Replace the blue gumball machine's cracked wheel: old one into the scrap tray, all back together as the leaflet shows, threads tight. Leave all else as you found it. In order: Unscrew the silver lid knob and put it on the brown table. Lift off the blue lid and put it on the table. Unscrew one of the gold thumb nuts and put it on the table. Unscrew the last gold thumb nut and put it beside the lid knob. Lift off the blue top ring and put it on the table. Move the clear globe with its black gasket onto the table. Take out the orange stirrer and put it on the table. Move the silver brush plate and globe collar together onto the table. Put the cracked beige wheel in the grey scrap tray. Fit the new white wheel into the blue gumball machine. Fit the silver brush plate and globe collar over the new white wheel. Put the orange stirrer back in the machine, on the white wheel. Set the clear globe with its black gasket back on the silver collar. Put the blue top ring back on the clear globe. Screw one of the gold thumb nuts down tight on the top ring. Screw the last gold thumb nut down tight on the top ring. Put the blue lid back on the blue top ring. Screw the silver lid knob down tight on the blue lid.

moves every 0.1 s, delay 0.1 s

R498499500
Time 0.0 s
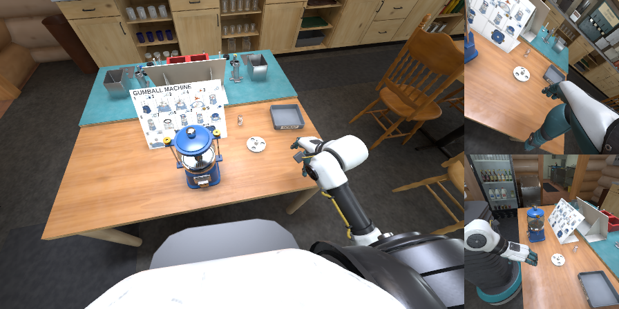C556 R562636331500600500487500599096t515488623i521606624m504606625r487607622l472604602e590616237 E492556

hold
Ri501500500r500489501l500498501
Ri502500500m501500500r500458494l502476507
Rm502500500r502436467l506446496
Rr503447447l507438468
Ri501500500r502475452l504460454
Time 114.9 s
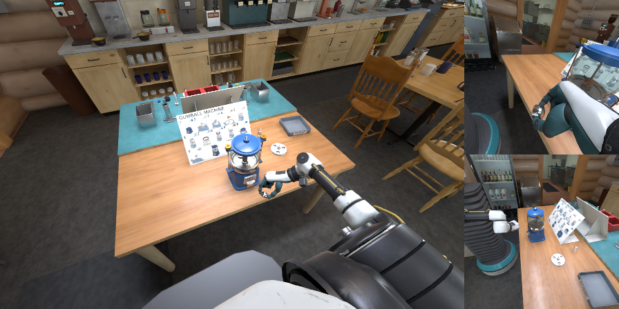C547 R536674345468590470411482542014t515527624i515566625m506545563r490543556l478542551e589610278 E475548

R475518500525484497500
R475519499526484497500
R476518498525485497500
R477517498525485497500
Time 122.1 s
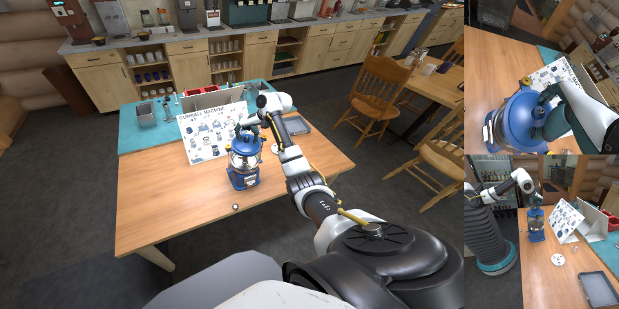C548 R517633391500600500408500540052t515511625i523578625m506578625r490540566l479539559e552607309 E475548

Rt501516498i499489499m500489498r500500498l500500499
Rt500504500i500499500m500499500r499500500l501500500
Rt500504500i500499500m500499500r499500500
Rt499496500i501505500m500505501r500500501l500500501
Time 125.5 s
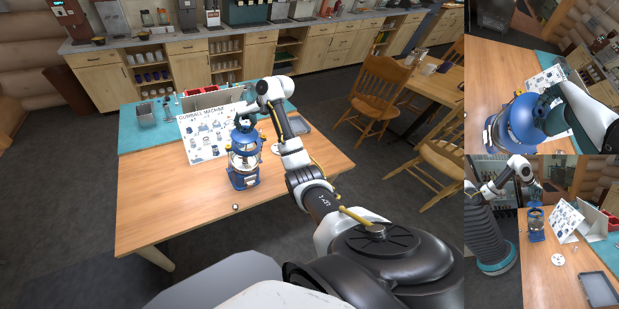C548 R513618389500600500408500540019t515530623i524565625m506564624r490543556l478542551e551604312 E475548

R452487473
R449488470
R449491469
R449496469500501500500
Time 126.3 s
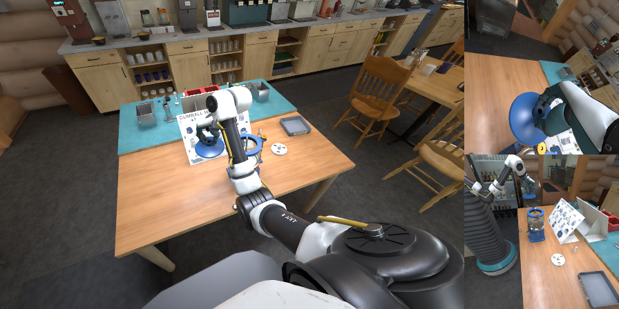C547 R477618369500600500409500541019t515530623i524565625m506564624r490543556l478542551e517613300 E475548

R492554493
R497557497500501500500
R499558499
R499557499
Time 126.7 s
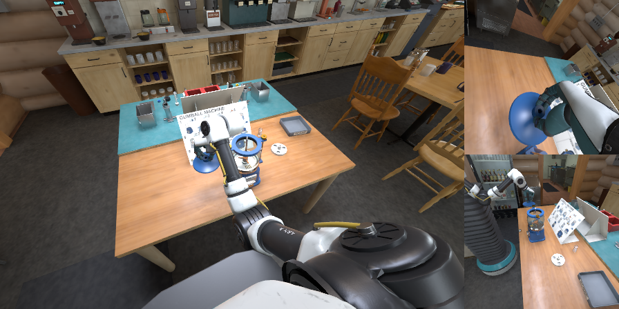C547 R474639367500600499409500543019t515530623i524565625m505564624r490543556l478542551e515620290 E475548

R499557499500501500500
R498555499
R498556499501501500500
R499556500
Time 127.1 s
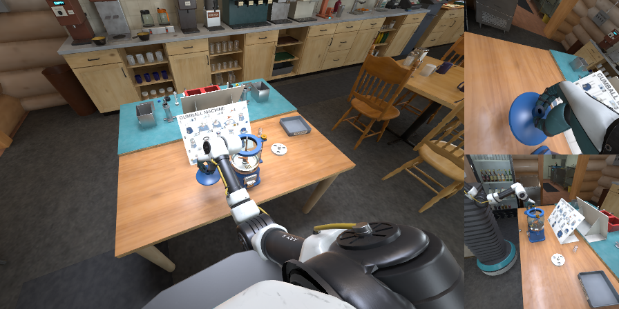C547 R473662367500600498410501543019t515530623i524565625m505564624r490543556l478542551e518623285 E475548

R500557499501501500500
R500554499
R500546499
R500536499
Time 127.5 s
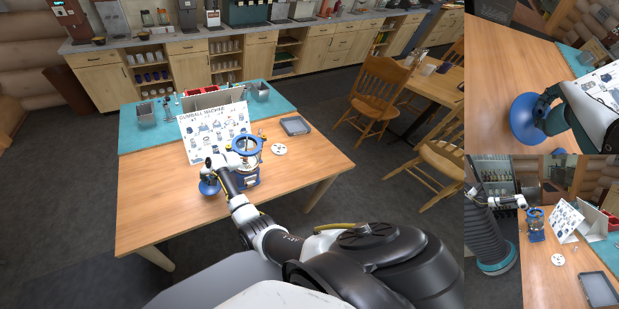C547 R473685367500600499410501544019t515530623i524565625m505564624r490543556l478542551e519624284 E475548

R501525500t501517495i498489496
R500520499
R500516500
R500515499
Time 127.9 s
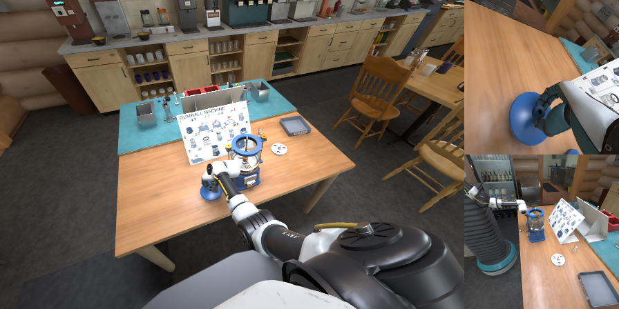C547 R473696367500600499410500544019t514530624i523564625m505563624r490543556l478542551e518622287 E475548

R501509499
hold
hold
hold
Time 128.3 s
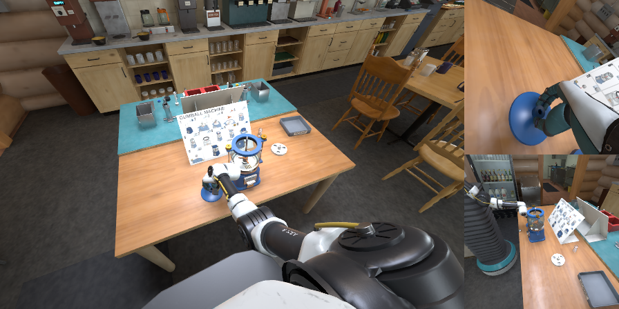C548 R474700367500600499410500544019t514530624i523564625m505563624r490543556l478542551e518621289 E475548

R499498499500501500500t501510498i499494499m500496499
R499497499t500501500i500499500m500499500
R499488499t500498500i500502500m500502500
R501477499t500496500i500504500m500504500
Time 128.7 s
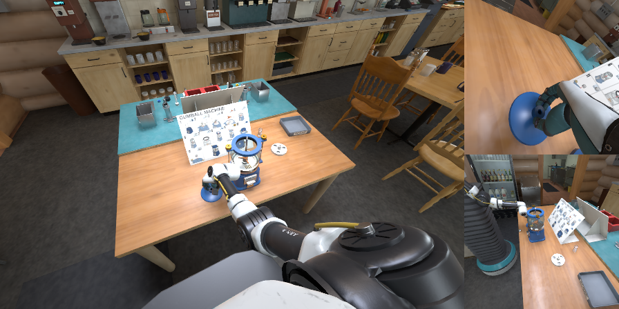C547 R474700367500600499411500545021t514529624i524565625m505564625r490543556l478542551e518621289 E475548

R503467497500501500500t500491500i500509500m500509500r500499502l500499501
R507462495500502500500i500507500m500509500r500498504l500498504
R513457492500505500500t501494500i500505500m501506500r500499503l501497504
R519453488500508500500r500499506l501499505
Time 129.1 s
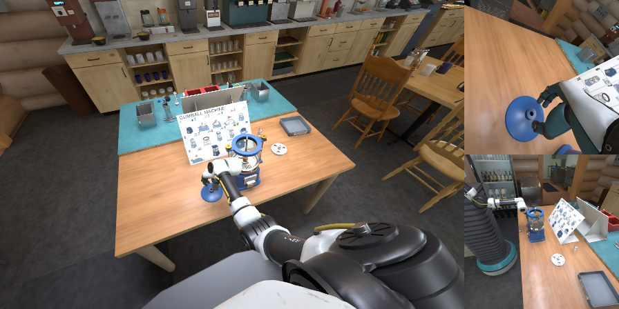C547 R475687366500600500412500547037t514520624i524573625m505573625r490541558l478540553e520624284 E475548

R524449485499510500500r500499505
R525447484499510500500r500500504l500500502
R526447484500510500500r500500502l500500502
R526448484500510500500r500500502
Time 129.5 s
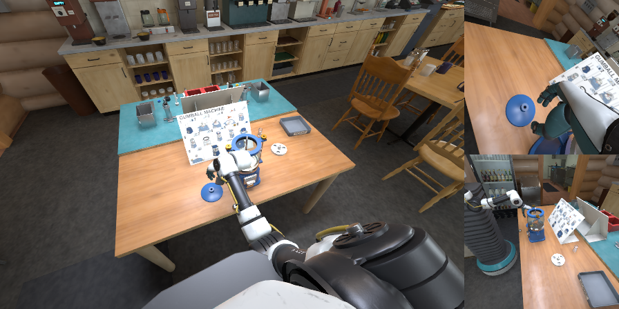C547 R484668361499600500418499558039t515519624i524574625m506573625r490541564l478539557e526629275 E475548

R527449485499510499500m500501500
R526449486499510499500l500500502
R527449488499510499500r500500501
R528449490499511500500l501500501
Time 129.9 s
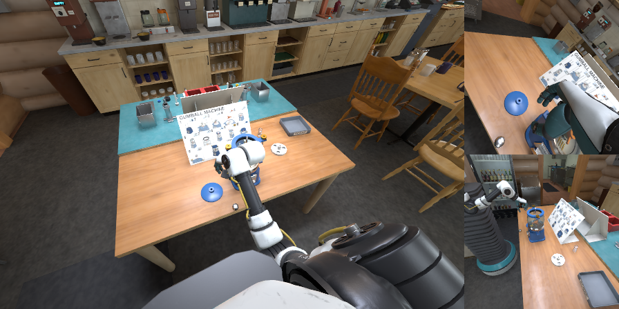C547 R495648356500600500427499568040t515519624i524574625m506574625r490541565l478539559e532631270 E475548

R528454495499511500500
R527462500499511500500
R523472506500516500500
R519479509500523500500
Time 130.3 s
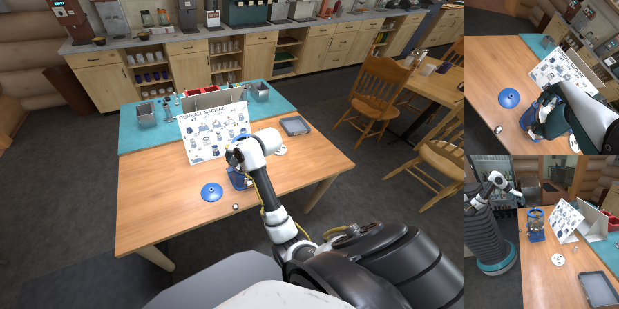C547 R506632354499600500438500578040t515519624i524574625m506574625r490541566l479539559e541630275 E475548

R516485512500528499500
R515488514499530499500
R516492517499530499500
R517494520500531499500
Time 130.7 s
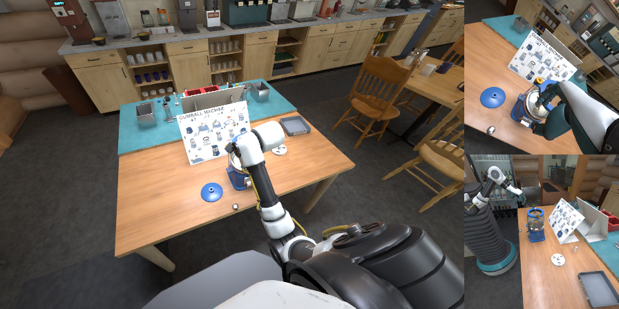C547 R512627359499600499471500596040t515519624i524574625m506574625r490541566l479539559e539629278 E475548

R517498523500531499500
R516499524500531499500
R516499524500531499500
R516499524501531499500
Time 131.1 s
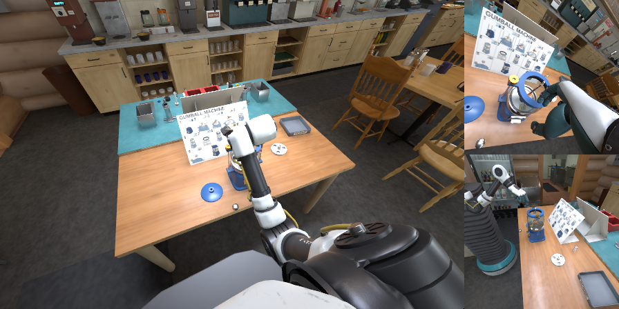C547 R519626368499600499512501599040t515519624i524574625m506574625r490541566l479539559e534627283 E475548

R516499525501531499500
R517499525500530499500
R517499524500530499500
R516499523500531500500
